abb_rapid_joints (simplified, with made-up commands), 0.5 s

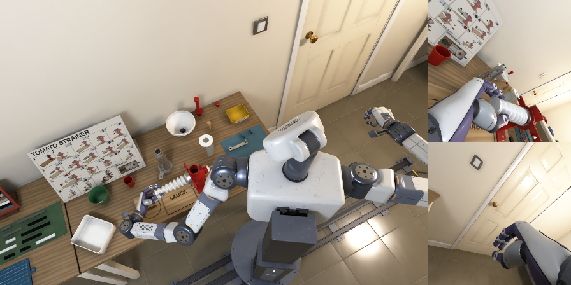R joints 80 101 -96 126 48 -21 40, 476 -397 1124, 37 8 -93, 91 19 38, 8, tips 15 35 125, 23 59 125, 6 59 125, -10 40 66, -22 39 60. L joints -32 24 73 53 119 -105 -15, 117 567 958, 53 -85 1, -84 -52 14, 30, tips 16 -24 124, 24 -68 125, 6 -70 125, -11 -43 56, -22 -42 51. Torso joints 839. Base. Camera -348 155 2270, 50 12 -86, 10 -99 -7
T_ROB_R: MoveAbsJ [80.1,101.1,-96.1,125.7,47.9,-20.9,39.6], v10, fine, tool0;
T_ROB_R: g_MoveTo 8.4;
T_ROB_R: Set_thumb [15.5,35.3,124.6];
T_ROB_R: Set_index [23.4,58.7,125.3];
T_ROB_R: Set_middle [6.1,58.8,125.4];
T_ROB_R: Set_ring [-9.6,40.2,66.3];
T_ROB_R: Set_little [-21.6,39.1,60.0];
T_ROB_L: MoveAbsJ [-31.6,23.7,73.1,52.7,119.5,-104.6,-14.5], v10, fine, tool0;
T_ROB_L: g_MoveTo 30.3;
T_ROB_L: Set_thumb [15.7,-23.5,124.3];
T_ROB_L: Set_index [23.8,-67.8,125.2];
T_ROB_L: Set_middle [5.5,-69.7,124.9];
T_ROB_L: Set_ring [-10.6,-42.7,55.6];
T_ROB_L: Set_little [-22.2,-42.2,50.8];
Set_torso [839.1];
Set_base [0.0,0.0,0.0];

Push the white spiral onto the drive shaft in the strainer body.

T_ROB_R: MoveAbsJ [80.1,101.1,-96.2,125.7,47.8,-20.9,39.7], v10, fine, tool0;
T_ROB_R: g_MoveTo 8.7;
T_ROB_R: Set_index [24.0,59.0,125.3];
T_ROB_R: Set_middle [6.1,58.7,125.4];
T_ROB_R: Set_ring [-9.7,40.2,66.4];
T_ROB_R: Set_little [-21.4,39.2,60.1];
T_ROB_L: MoveAbsJ [-31.0,23.5,72.6,52.4,119.4,-104.9,-15.0], v10, fine, tool0;
T_ROB_L: g_MoveTo 15.4;
T_ROB_L: Set_thumb [18.6,-53.2,114.4];
T_ROB_L: Set_index [22.3,-54.7,121.0];
T_ROB_L: Set_middle [5.5,-55.5,119.6];
T_ROB_L: Set_ring [-10.8,-43.0,55.2];
T_ROB_L: Set_little [-21.8,-42.1,50.8];
Set_base [-0.1,0.1,0.0];
